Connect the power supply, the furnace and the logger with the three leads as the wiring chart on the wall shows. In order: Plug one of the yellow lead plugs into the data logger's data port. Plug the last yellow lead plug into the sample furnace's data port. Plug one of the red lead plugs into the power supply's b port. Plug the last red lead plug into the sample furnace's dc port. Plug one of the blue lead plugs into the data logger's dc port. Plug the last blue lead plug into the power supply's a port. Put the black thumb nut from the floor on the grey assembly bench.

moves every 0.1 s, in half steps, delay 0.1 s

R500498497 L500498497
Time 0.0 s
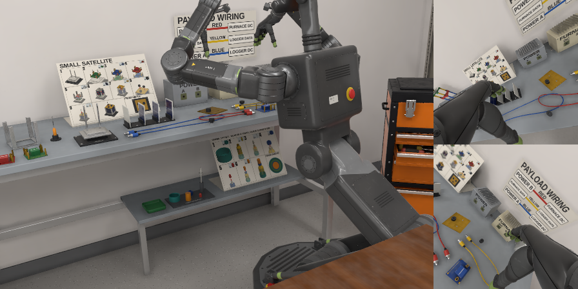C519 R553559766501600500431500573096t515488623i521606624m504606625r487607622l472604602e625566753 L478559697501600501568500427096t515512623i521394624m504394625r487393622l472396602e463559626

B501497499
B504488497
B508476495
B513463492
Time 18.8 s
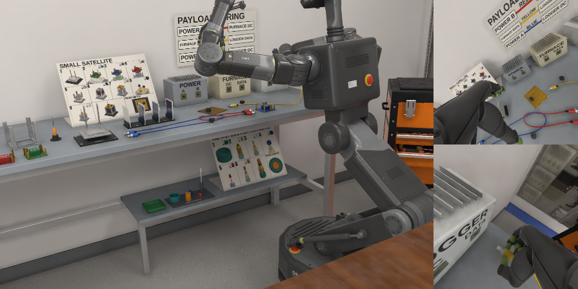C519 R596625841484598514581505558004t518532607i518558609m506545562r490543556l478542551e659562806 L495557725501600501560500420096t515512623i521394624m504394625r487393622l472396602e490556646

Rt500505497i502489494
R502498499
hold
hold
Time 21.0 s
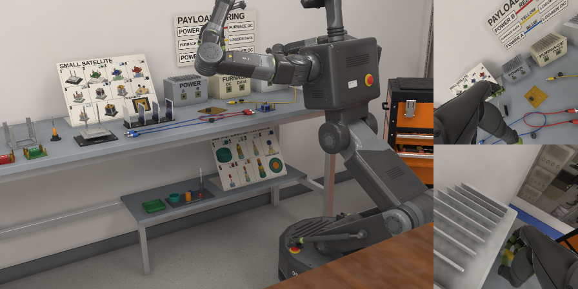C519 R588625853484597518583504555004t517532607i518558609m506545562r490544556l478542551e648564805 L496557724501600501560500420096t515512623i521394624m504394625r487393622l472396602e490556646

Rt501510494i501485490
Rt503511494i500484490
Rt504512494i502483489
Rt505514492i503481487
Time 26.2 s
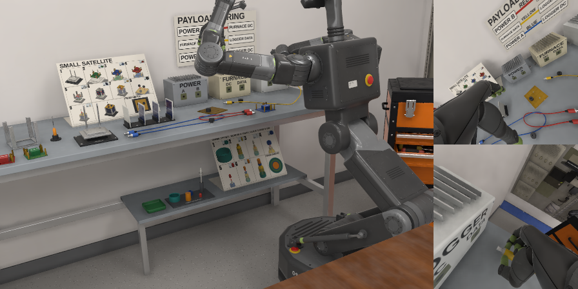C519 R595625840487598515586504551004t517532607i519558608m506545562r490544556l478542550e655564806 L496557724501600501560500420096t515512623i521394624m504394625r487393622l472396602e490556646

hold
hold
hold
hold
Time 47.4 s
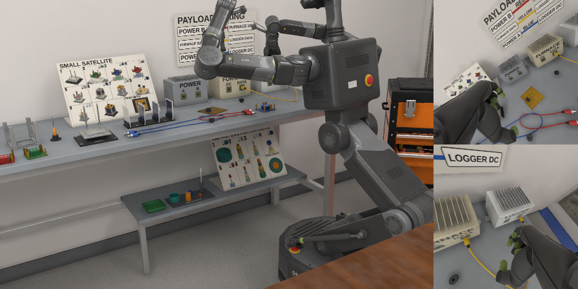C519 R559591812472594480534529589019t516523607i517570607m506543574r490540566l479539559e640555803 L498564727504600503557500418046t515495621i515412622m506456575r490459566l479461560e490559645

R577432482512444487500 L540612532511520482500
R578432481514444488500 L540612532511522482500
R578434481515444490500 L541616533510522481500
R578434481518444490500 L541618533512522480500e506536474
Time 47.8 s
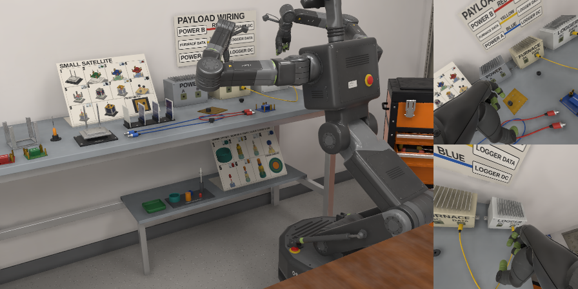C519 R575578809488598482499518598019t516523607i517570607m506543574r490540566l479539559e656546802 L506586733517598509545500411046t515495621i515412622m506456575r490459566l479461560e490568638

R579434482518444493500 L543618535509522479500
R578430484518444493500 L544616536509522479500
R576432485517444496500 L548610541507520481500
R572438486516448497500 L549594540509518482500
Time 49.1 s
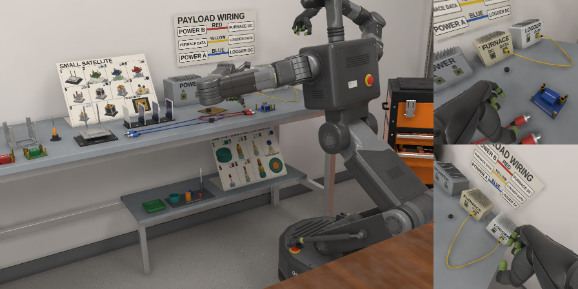C519 R602556804500600500439500579019t516523607i517570607m506543574r490540566l479539559e686545797 L523624747541591510523500403046t515495621i515412622m506456575r490459566l479461560e490584642

L524510503500502500500
L532518504
L528524505
L518524503
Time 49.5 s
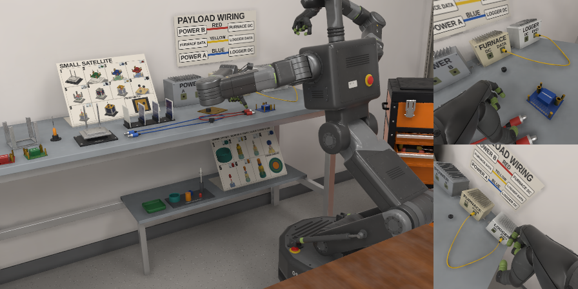C519 R602556804500600500439500579019t516523607i517570607m506543574r490540566l479539559e686545797 L527626748541591510522500403046t515495621i515412622m506456575r490459566l479461560e490585644

L508524501
L506520500t500496495i500504494
L505516503t500495498i500504500m500500499
L507512505t501489498i501510500m500500497r500500498l500500498
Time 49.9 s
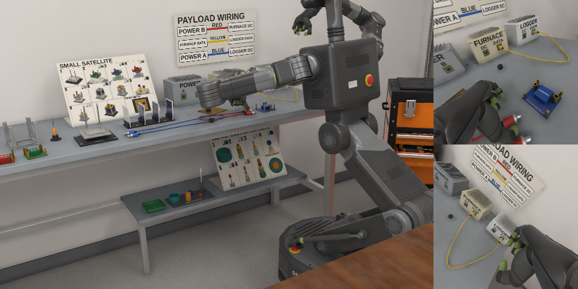C519 R602556804500600500439500579019t516523607i517570607m506543574r490540566l479539559e686545797 L529631748541591509522500403043t515494620i515414620m506456575r490459566l479461560e491587645

L505514503t500497494i500503493m500500499r500501500l499500500
L504516502t500499492i500501492m500500501e500500506
L503518500t499501493i499499492l500500501
L500512500t499497494i500502494
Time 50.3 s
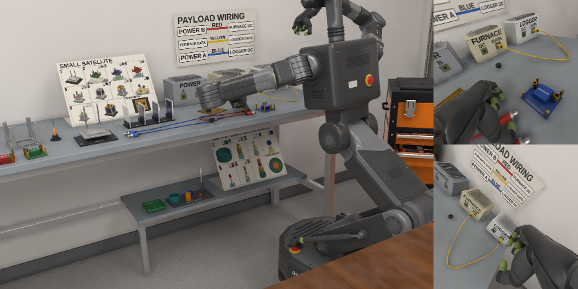C519 R603556804500600500439500579019t516523607i517570607m506543574r490540566l479539559e686545797 L530634749541591509522500402034t516487613i516420614m506456573r490460566l478461559e491589646

Lt500495495i501504495
Lt499495497i501504498
Lt500495499i501504500
Lt500495500i500505500
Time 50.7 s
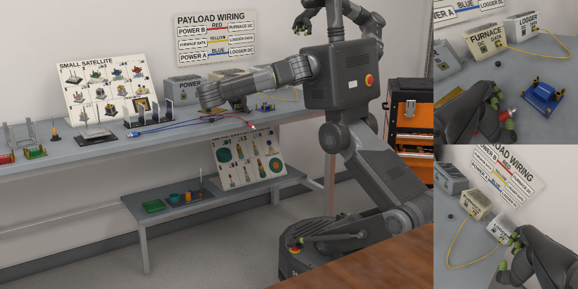C519 R602556804500600500439500579019t516523607i517570607m506543574r490540566l479539559e686545798 L530636749541591509522500403028t517483607i516424608m506456574r490460566l479461559e491589646

Li500505500
Lt500497500i500505500
Li500505500
Lt500498500i500505500
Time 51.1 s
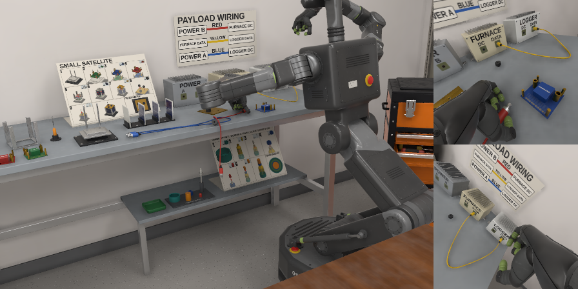C519 R602556804500600500439500579019t516523607i517570607m506543574r490540566l479539559e686545797 L530636749541591510522500403020t517478607i517430608m506456574r490460566l479461559e491589646

Lt501497500i501505500
Lt501496500i501505500
Lt501496500i501505500
Lt500496500i500505500
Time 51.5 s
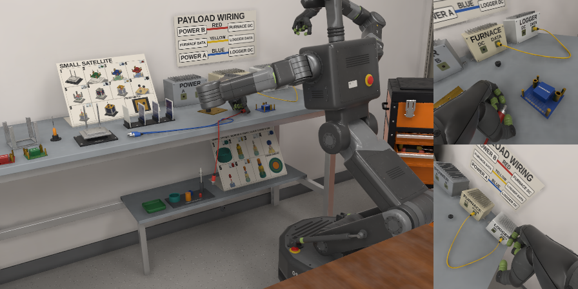C519 R602556804500600500439500579019t516523607i517570607m506543574r490540566l479539559e686545797 L530636749541591510522500403014t517475607i518436608m506456574r490460566l479461559e491589646

Lt500497500i500505500
Lt500502500i501505500
Lt500496498i501505497m500500499r500499499l500500499
Lt501488495i502509494m500500497r500500497l500500497
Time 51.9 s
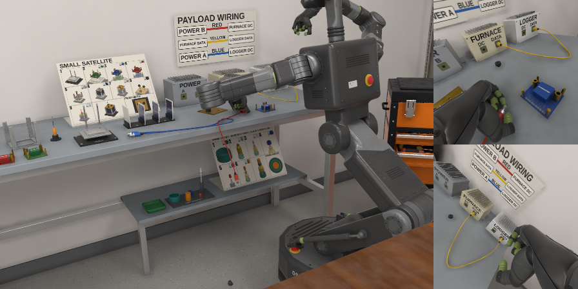C519 R603556804500600500439500579019t516523607i517570607m506543574r490540566l479539559e686545797 L530636749541591510522500403009t518472607i518441609m506456574r490460566l479461559e491589646

Lt502482492i503513491
Lt501484492m500500497r500500497l501499497
Lt501489495i502510496m500500497r500500497
Lt500493498i501507498
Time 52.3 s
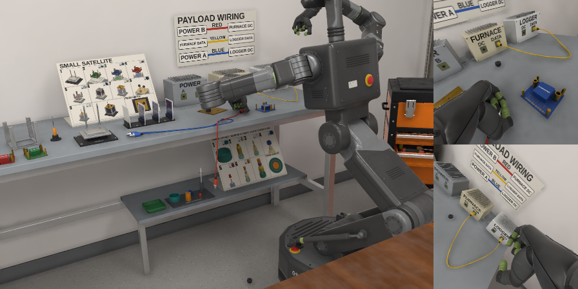C519 R603556804500600500439500579019t516523607i517570607m506543574r490540566l479539559e686545797 L530636749541591510522500403000t519461602i520449603m506456571r490460563l479460556e491589646

Lt500498499i500502500m500500499r499500500
L500496497t499506501i498490502m500500502r500500502l500500502
L500492497t498513503i497484503r500499504l500502503
L500486497t499513504i498483503m500500502
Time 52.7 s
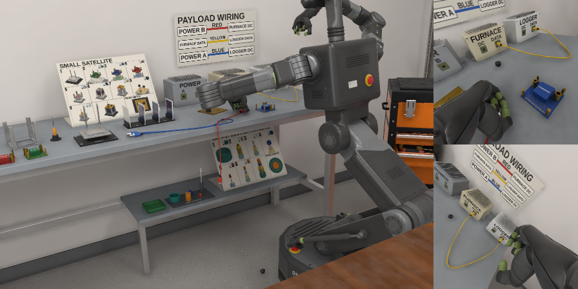C519 R603556804500600500439500579019t516523607i517570607m506543574r490540566l479539559e686545797 L530636749541591510522500403000t518462604i520448605m506456569r490460562l479460556e491589646

L502476499t499509502i498489501m500500502r500500502l500500502
L502464499m500500503r500500502l500500501
L502462499t500502499m500500503l500500501
L502466499i500499500l500500501
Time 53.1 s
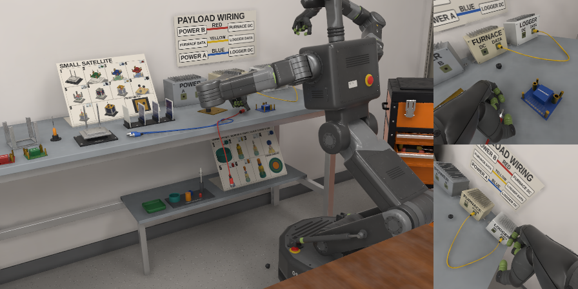C519 R602556804500600500439500579019t516523607i517570607m506543574r490540566l479539559e686545797 L530632749541591510522500403016t517475607i517431608m506456573r490460566l479461559e490587646

L502478499
hold
L502498499
hold
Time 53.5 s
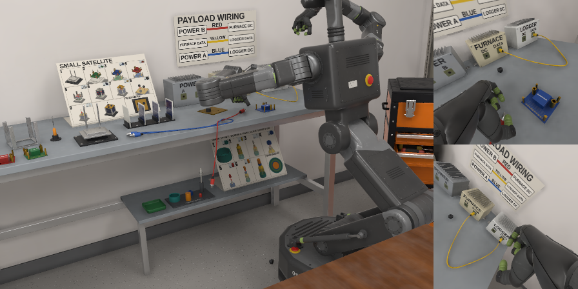C519 R603556804500600500439500579019t516523607i517570607m506543574r490540566l479539559e686545797 L530627749541591510522500403018t517476606i517430608m506456574r490460566l479461560e490586646

hold
hold
hold
hold
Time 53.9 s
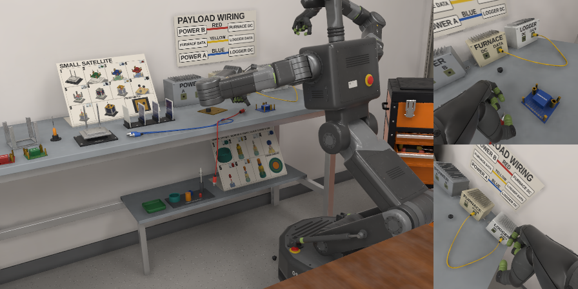C519 R602556804500600500439500579019t516523607i517570607m506543574r490540566l479539559e686545797 L530627749541591510522500403018t517476606i517430608m506456574r490460566l479461560e490586646

hold
hold
hold
hold
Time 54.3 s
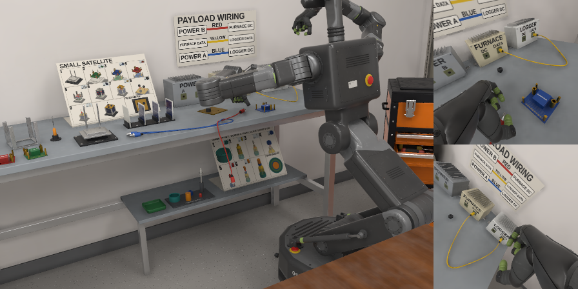C519 R602556804500600500439500579019t516523607i517570607m506543574r490540566l479539559e686545797 L530627749541591510522500403018t517476606i517430608m506456574r490460566l479461560e490586646

hold
hold
hold
hold
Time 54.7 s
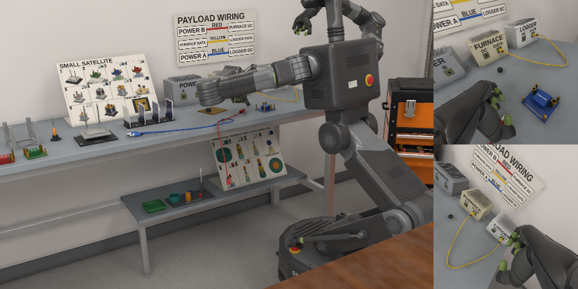C519 R602556804500600500439500579019t516523607i517570607m506543574r490540566l479539559e686545797 L530627749541591510522500403018t517476606i517430608m506456574r490460566l479461560e490586646

hold
hold
hold
hold
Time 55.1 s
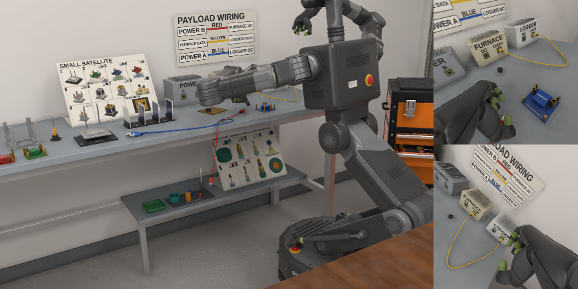C519 R602556804500600500439500579019t516523607i517570607m506543574r490540566l479539559e686545797 L530627749541591510522500403018t517476606i517430608m506456574r490460566l479461560e490586646

hold
hold
hold
hold
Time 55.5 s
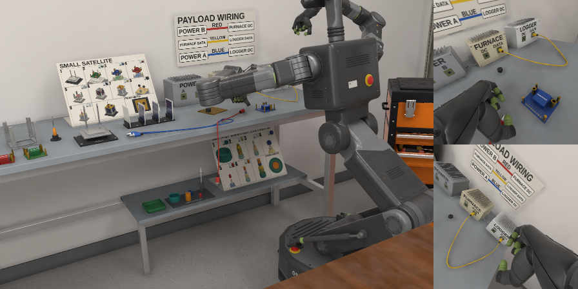C519 R602556804500600500439500579019t516523607i517570607m506543574r490540566l479539559e686545797 L530627749541591510522500403018t517476606i517430608m506456574r490460566l479461560e490586646

hold
hold
hold
hold
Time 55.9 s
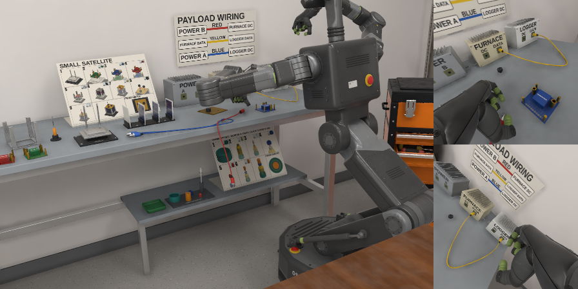C519 R602556804500600500439500579019t516523607i517570607m506543574r490540566l479539559e686545797 L530627749541591510522500403018t517476606i517430608m506456574r490460566l479461560e490586646

hold
hold
hold
hold
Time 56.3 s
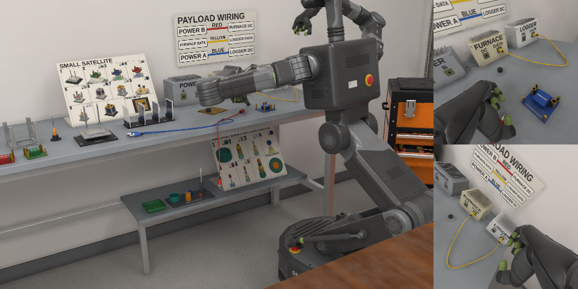C519 R602556804500600500439500579019t516523607i517570607m506543574r490540566l479539559e686545797 L530627749541591510522500403018t517476606i517430608m506456574r490460566l479461560e490586646

hold
hold
hold
hold
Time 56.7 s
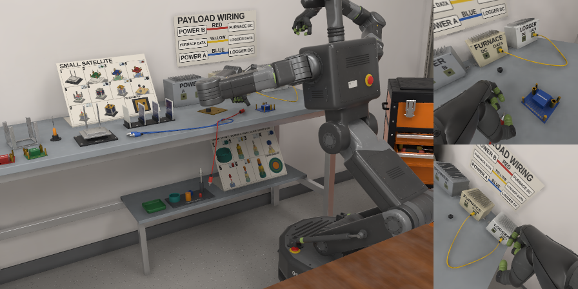C519 R602556804500600500439500579019t516523607i517570607m506543574r490540566l479539559e686545797 L530627749541591510522500403018t517476606i517430608m506456574r490460566l479461560e490586646

hold
hold
hold
hold
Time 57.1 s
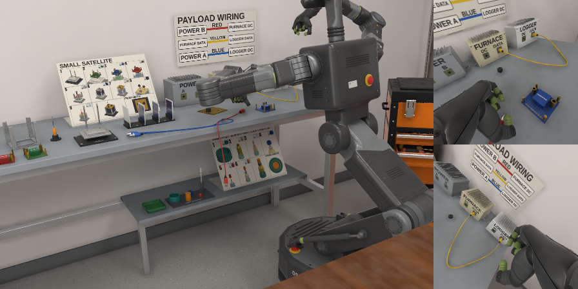C519 R602556804500600500439500579019t516523607i517570607m506543574r490540566l479539559e686545797 L530627749541591510522500403018t517476606i517430608m506456574r490460566l479461560e490586646

hold
hold
hold
hold
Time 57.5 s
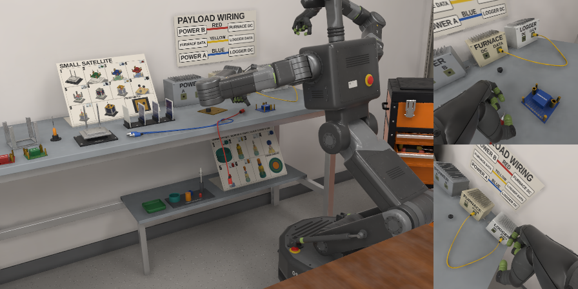C519 R602556804500600500439500579019t516523607i517570607m506543574r490540566l479539559e686545797 L530627749541591510522500403018t517476606i517430608m506456574r490460566l479461560e490586646

hold
hold
hold
hold
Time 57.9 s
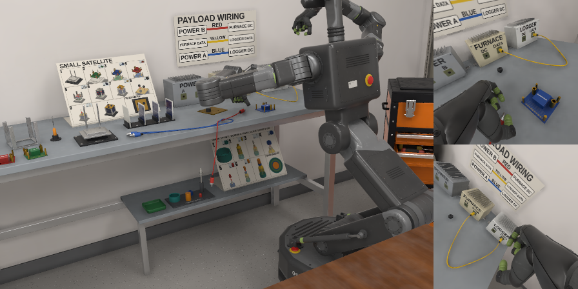C519 R602556804500600500439500579019t516523607i517570607m506543574r490540566l479539559e686545797 L530627749541591510522500403018t517476606i517430608m506456574r490460566l479461560e490586646

hold
hold
hold
hold
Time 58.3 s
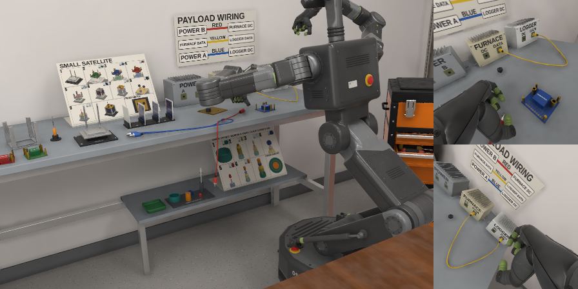C519 R602556804500600500439500579019t516523607i517570607m506543574r490540566l479539559e686545797 L530627749541591510522500403018t517476606i517430608m506456574r490460566l479461560e490586646

hold
hold
hold
hold
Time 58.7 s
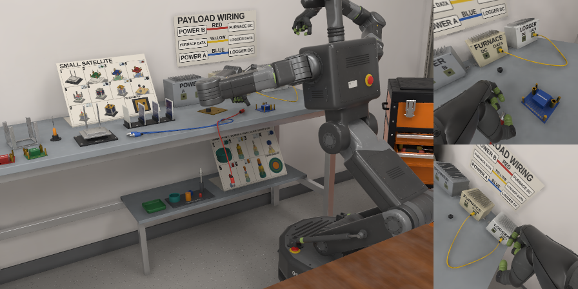C519 R602556804500600500439500579019t516523607i517570607m506543574r490540566l479539559e686545797 L530627749541591510522500403018t517476606i517430608m506456574r490460566l479461560e490586646

hold
hold
hold
hold
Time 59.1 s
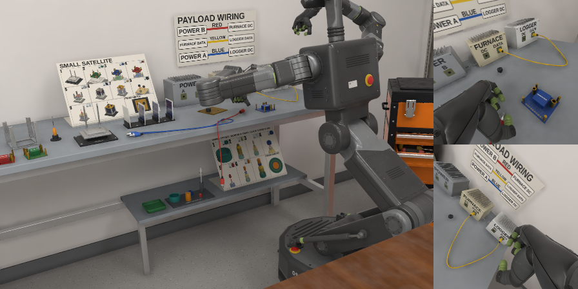C519 R602556804500600500439500579019t516523607i517570607m506543574r490540566l479539559e686545797 L530627749541591510522500403018t517476606i517430608m506456574r490460566l479461560e490586646

hold
hold
hold
hold
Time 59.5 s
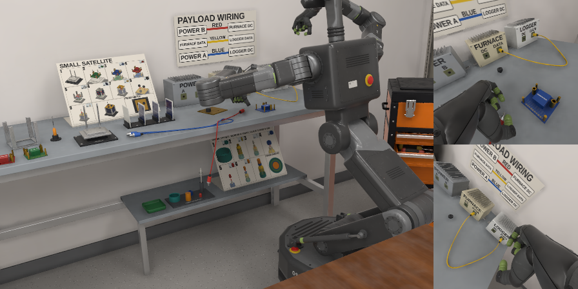C519 R602556804500600500439500579019t516523607i517570607m506543574r490540566l479539559e686545797 L530627749541591510522500403018t517476606i517430608m506456574r490460566l479461560e490586646

hold
hold
L500488497500488500500t500503500i500498500
L496478495500474500500t498508501i499493500
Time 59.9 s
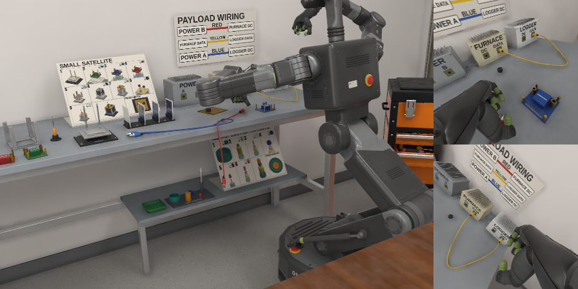C519 R602556804500600500439500579019t516523607i517570607m506543574r490540566l479539559e686545797 L530627749541591510522500403018t517476606i517430608m506456574r490460566l479461560e490586646

L488476489500460500500t497512507i498488507
L479484484500450500500t498514513i499487513
L470492481500442500500t499511512
L469496482500440500500t498506507i500496506
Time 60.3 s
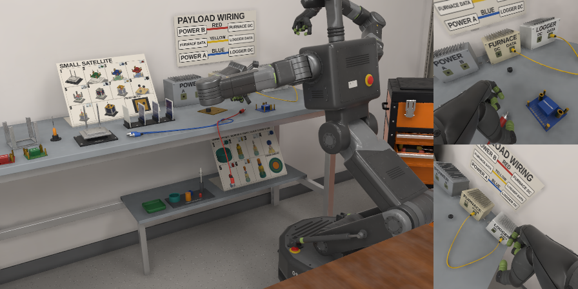C519 R603556804500600500439500579019t516523607i517570607m506543574r490540566l479539559e686545797 L527624748537591519545500411037t515488614i515417616m506456574r490460566l479461560e490585644

L467496483500442500500i500498502
L469498485500446500500t500500501
L472498479500458500500t502500500e500498500
L478498477500470500500e501492492
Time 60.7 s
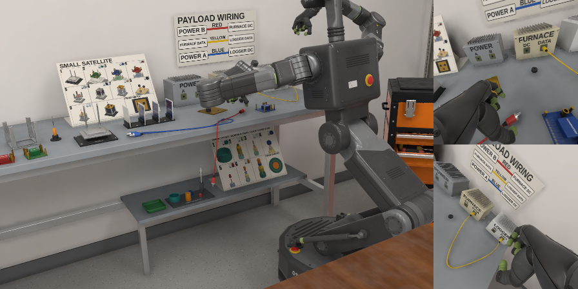C519 R602556804500600500439500579019t516523607i517570607m506543574r490540566l479539559e686545797 L520624745527591532576500435045t513494621i515412622m506456574r490460566l479461560e491586643

L486498483500484500500
hold
hold
L502498499
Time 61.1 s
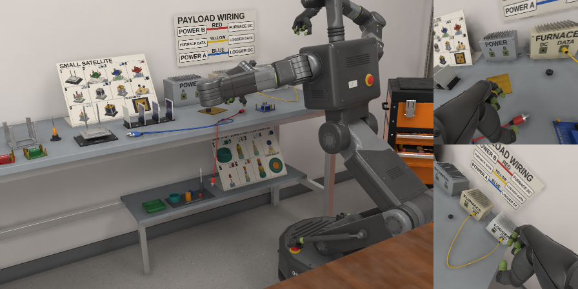C519 R603556804500600500439500579019t516523607i517570607m506543574r490540566l479539559e686545797 L517624742523591536585500447045t515494621i515412622m506456574r490460566l479461560e491585641

hold
hold
hold
hold
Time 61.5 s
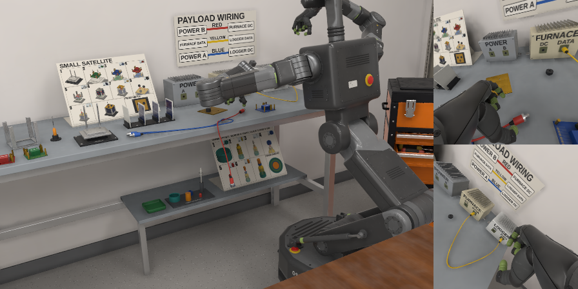C519 R602556804500600500439500579019t516523607i517570607m506543574r490540566l479539559e686545797 L517624742523591536585500447045t515494621i515412622m506456574r490460566l479461560e491585641

hold
hold
hold
hold
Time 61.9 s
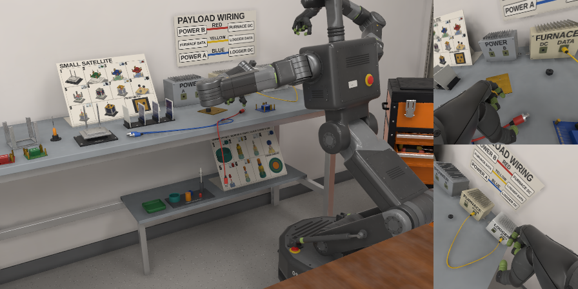C519 R602556804500600500439500579019t516523607i517570607m506543574r490540566l479539559e686545797 L517624742523591536585500447045t515494621i515412622m506456574r490460566l479461560e491585641

hold
hold
hold
hold
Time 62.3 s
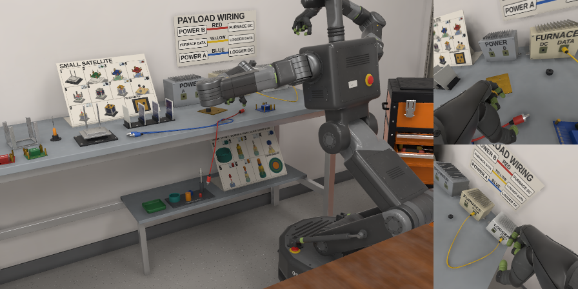C519 R602556804500600500439500579019t516523607i517570607m506543574r490540566l479539559e686545797 L517624742523591536584500447045t515494621i515412622m506456574r490460566l479461560e491585641

hold
hold
L503500500i500501499
L515518503t500496495i500506491
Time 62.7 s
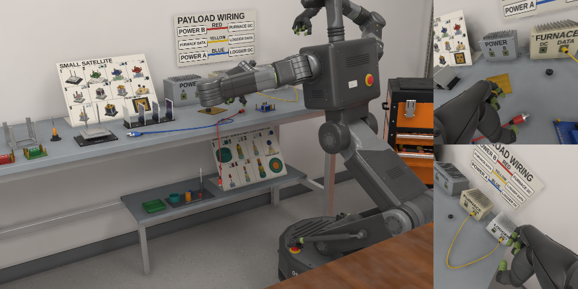C519 R602556804500600500439500579019t516523607i517570607m506543574r490540566l479539559e686545797 L517624742523591536584500447045t515494621i515412622m506456574r490460566l479461560e491585641

L529536507t501488486i501511486
L533544508t501488487i501511489
L531544508t501491492i501510495
L521536506t500498500i500499500
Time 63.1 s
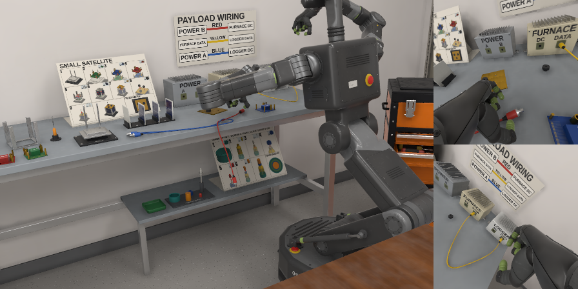C519 R602556804500600500439500579019t516523607i517570607m506543574r490540566l479539559e686545797 L521630744523591536584500446028t516483609i516424609m506456574r490460566l479461560e491589645

L513530502t500493497i501507497m500500498r500500498l500500498
L506516500t500497499i500503500m499500500r499500500l501500500
L502506499i500503500m500500501
Lt500501500i500502500m500500501l500500501
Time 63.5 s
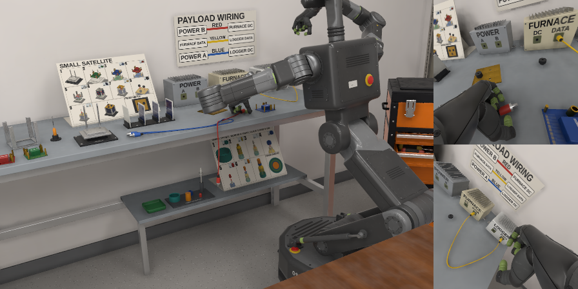C519 R602556804500600500439500579019t516523607i517570607m506543574r490540566l479539559e686545797 L524636745523591536584500447018t516476606i517431607m506456573r490460565l479461559e492593647

Lt500496498i501508497m500500498r500500497l500499498
Lt501489496i503513494m500500497l501500497
Lt502483495i503516493m500500497l501500497
Lm500500497r500500497l501500498
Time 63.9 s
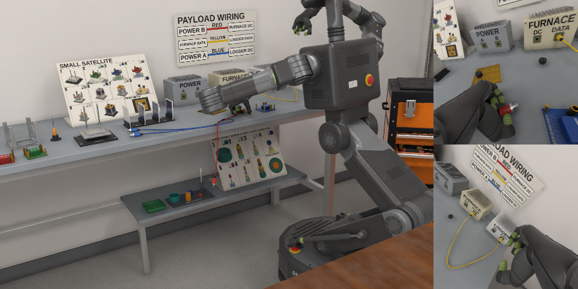C519 R602556804500600500439500579019t516523607i517570607m506543574r490540566l479539559e686545797 L524636745523591536584500447010t517472604i518438605m506456572r490460564l479461558e492593647

Li501509498m500500497l501500498
Lt500492497i501509498m500500497r500500497l500500498
Lt501490496i502511496m500500497r500500497l500500498
Lt501489495i503512493m500500497l500500498
